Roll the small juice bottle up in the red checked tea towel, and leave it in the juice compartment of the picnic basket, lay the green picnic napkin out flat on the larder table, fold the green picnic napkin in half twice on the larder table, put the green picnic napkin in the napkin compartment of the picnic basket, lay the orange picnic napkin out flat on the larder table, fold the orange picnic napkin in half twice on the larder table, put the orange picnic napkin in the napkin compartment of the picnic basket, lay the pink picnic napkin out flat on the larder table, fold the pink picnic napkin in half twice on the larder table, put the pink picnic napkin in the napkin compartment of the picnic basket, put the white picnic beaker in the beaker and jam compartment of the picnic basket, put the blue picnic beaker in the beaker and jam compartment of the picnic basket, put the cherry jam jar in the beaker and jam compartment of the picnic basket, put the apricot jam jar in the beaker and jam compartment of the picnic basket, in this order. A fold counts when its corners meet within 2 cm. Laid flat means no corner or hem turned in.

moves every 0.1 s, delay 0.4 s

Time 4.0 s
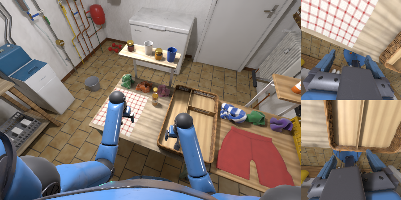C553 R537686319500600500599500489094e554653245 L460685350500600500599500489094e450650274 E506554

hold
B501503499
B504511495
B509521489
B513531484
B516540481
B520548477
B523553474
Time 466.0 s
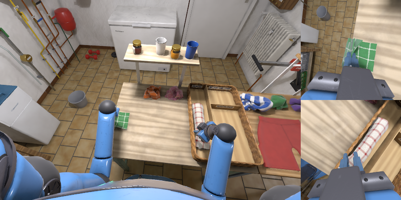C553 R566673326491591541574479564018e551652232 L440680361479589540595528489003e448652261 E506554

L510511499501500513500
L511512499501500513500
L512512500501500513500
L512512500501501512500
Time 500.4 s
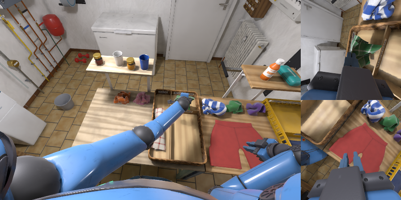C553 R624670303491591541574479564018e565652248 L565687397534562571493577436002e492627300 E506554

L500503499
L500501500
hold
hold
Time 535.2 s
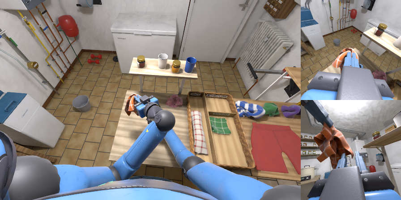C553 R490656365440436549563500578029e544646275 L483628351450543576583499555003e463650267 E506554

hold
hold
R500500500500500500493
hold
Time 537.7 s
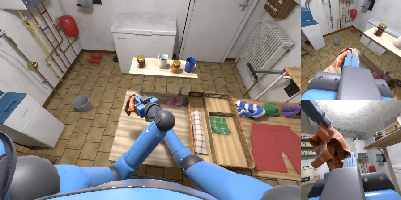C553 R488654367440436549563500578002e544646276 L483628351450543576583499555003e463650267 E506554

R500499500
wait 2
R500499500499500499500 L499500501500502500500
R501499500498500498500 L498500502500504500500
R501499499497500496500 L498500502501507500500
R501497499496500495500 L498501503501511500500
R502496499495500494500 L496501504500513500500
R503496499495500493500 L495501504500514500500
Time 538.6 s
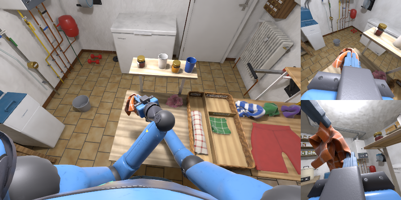C553 R488653367440437549563500578002e544646275 L483628351451543576584499554003e462651267 E506554

R503497499494500493500 L496501504501515500500
R503497499494500493500 L497501504501515501500
R504497499495500493500 L496501504500515501500
R504497499495500493500 L496501505500515500500
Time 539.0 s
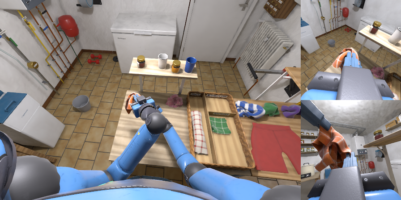C553 R489652367435446553563500578002e548650265 L482628353466543584592499538003e454652261 E506554

R504497499495501492500 L497501505501515500500
R503496499495501492500 L497501504501514500500
R502496498497501491500 L497501503500514500500
R502496498499502489500 L497502503500515500500
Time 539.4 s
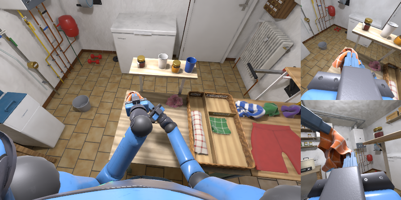C553 R490651366430457557563500578002e550651260 L480629355483542589598500519003e448653256 E506554

R502496498500503487500 L497502503500514500500
R502496498502503487500 L497502503500513500500
R502496498502503487500 L498501503500514500500
R503496498502504486500 L498501503500515500500
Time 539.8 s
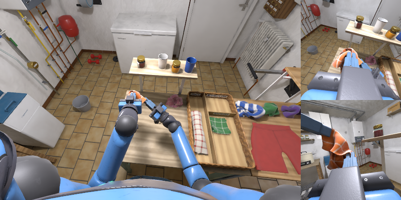C553 R492650366426472561564496577002e552652252 L479630357506542591600500494003e444652248 E506554

R503496498503504486500 L497502503500514500500
R502496498503504486500 L497502502500513500500
R502496498502503486500 L497501502500514500500
R503496498502503486500 L497501503500515500500
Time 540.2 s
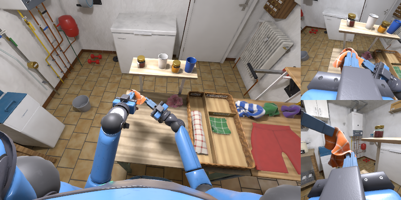C553 R492648365424484564566483574002e553652249 L478630359523542588597500475003e444652245 E506554

R503496499502504486500 L497502503500514500500
R503496499502504487500 L498502503500513500500
R503496498502503489500 L498501502500511500500
R502497498502502492500 L498500501500508500500
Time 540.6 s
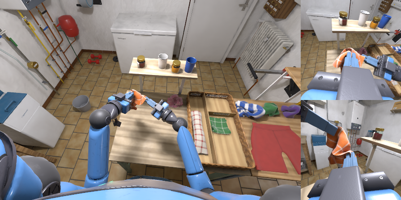C553 R494646364426498568564466569002e554653246 L476631360541542581589500455003e447652247 E506554

R501498499501501495500 L499501500500505500500
R501499499500501497500 L500500500500503500500
hold
hold
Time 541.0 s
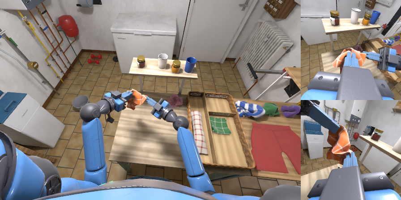C553 R495645363431510572560452564002e554653244 L475632361556541572579500438003e447653253 E506554

hold
L500500500
hold
hold
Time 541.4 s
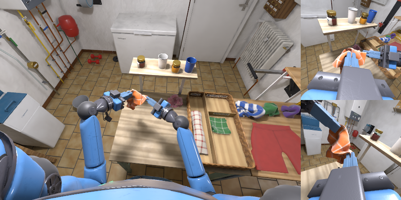C553 R495644363433514573558449563002e554653244 L475632361560541568575500434003e447653255 E506554

hold
hold
hold
L500500500500500500529
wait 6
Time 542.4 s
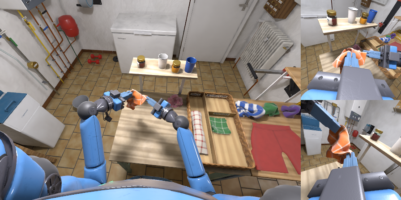C553 R495644363433513573558449563002e554653244 L475632361560541568575500434003e447653255 E506554

hold
hold
hold
hold
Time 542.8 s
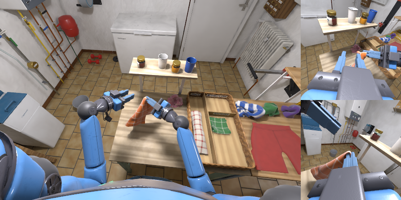C553 R495644363433513573558449563002e554653244 L475632361560541568575500434032e447653255 E506554

hold
hold
hold
L499499499
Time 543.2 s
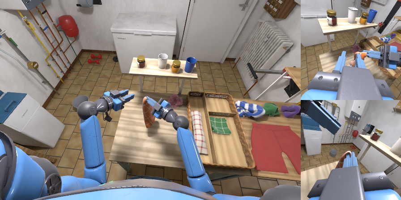C553 R495644363433513573558449563002e554653244 L475632361560541568575500434032e447653255 E506554

L496498496
R500500500 L492497492
R499500500 L488496487
L484495483
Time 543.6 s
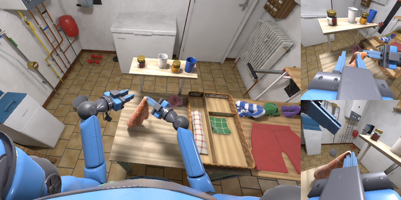C553 R495644363433513573558449563002e554653244 L475632361560541568575500434032e447653255 E506554

R500499499501500498500 L483496483500501500500
R501498499503500495500 L483498485
R502497499504500492500 L486502489501502499500
R503496499505499490500 L489506493501503498500
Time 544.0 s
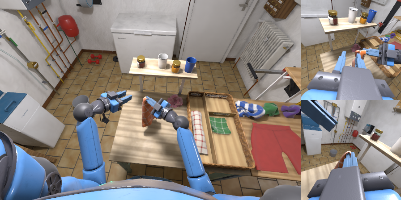C553 R495644363433513573558449563002e554653244 L471631358560541568575500434032e448653253 E506554

R503495499506499487500 L491509497502504498500
R503493499507500485500 L492510499502504498500
R504492499507500485500 L492510499502504498500
R504492499507500485500 L492511499502505498500
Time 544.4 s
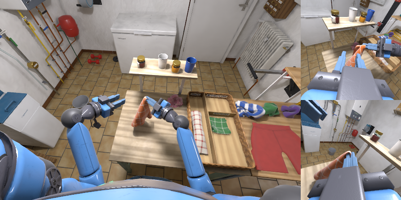C553 R496643363434516573553441561002e554653244 L463631351562540567574500432032e449652249 E506554

R504493498508500484500 L491511500502505498500
R504493498508500484500 L491511500502504498500
R504493499507500484500 L492511499502504498500
R504492499507500485500 L492510499502504498500
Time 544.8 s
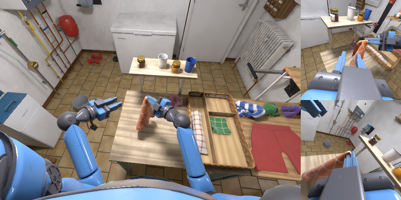C553 R497641362437522575539427555002e554653245 L460635351567536565570500428032e450652249 E506554

R504493499507499485500 L492510499501504498500
R504493498508499484500 L492511499501505498500
R504492499507500485500 L492512499502505498500
R505491499506501486500 L493512499502505498500
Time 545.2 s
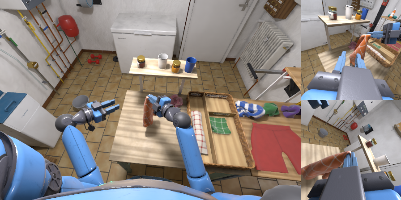C553 R499638362444529578517412545002e554653246 L456640350573531561564500423032e450652251 E506554

R504490498505502488500 L495514498502505497500
R504489498503504491500 L497518496502505497500
R505487498500507494500 L500522495502505498500
R506483498498509496500 L502525494501506498500
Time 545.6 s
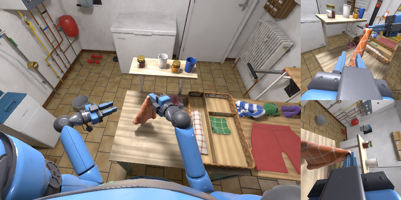C553 R501635361450533580498407536002e553653247 L453645350578528556559500419032e448653253 E506554

R506482498497510498500 L502527493501507497500
R507483498497510499500 L501527493502507497500
R506486498497509499500 L501523494501506498500
R504488498498507499500 L502518495501505499500
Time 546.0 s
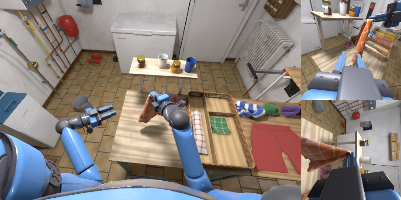C553 R504629360462537585486407534002e551652250 L452654348584522550551500414032e448653254 E506554

R503492499499505499500 L502512496501503499500
L501506498
R501498500
hold
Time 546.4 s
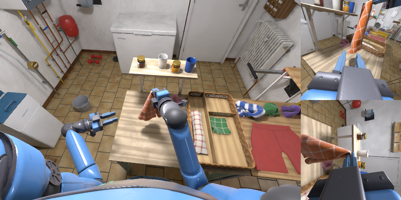C553 R506623359474540588489409539002e549652254 L452664346589518542543500410032e447653256 E506554

R500500500
hold
hold
L500500499
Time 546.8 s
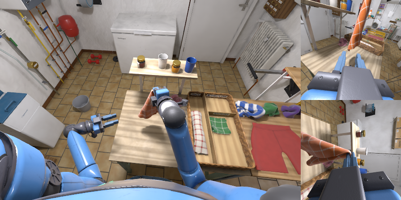C553 R507620359479541588490409540002e547651256 L452668345590517540541500409032e446653256 E506554

hold
hold
hold
hold
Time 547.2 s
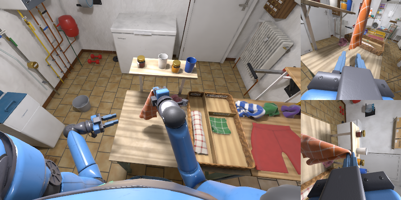C553 R507620359479541588490409540002e547651256 L452668345590517540541500409032e446653256 E506554

hold
hold
hold
hold
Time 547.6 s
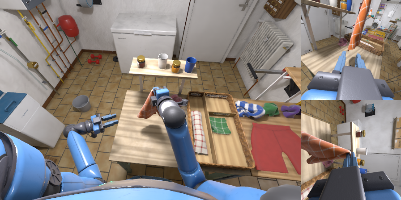C553 R507620359478541588490409540002e547651256 L452668345590517540541500409032e446653256 E506554

hold
hold
hold
hold
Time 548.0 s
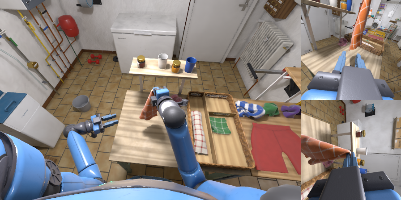C553 R507620359478541588490409540002e547651256 L452668345590517540541500409032e446653256 E506554

hold
hold
hold
hold
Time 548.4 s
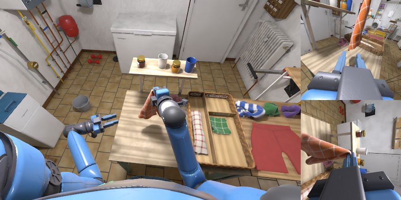C553 R507620359478541588490409540002e547651256 L452668345590517540541500409032e446653256 E506554

hold
hold
hold
hold
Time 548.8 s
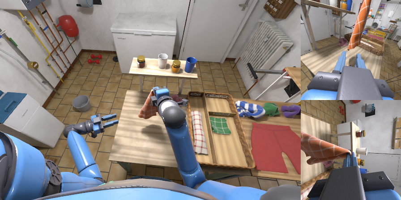C553 R507620359478541588490409540002e547651256 L452668345590517540541500409032e446653256 E506554

hold
hold
hold
hold
